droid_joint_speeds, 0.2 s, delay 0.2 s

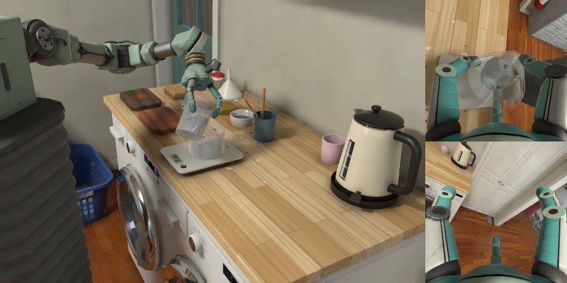R joints -49 52 91 137 -78 62 -131, 303 -399 392, 87 46 -17, 49 -86 16, 142, tips 0 -82 147, 71 41 147, -71 41 147. L joints 14 68 1 101 137 -98 132, 439 383 161, 28 -64 -71, -13 -76 63, 76, tips 0 52 146, 36 -18 146, -41 -21 146. Torso joints 443. Camera 784 -641 624, -26 85 -45, 96 29 0

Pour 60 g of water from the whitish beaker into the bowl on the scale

[0.00, 0.00, 0.00, 0.00, 0.00, 0.00, -0.01, 0.00, 0.000, 0.000, 0.000, 0.000, 0.000, 0.000, 0.000, 0.000, 0.000, -0.01, -0.10, -0.02, -0.33, 0.36, -0.08, -0.18, 0.57, 0.000, 0.000, 0.000, 0.000, 0.000, 0.000, 0.000, 0.000, 0.000, 0.000]
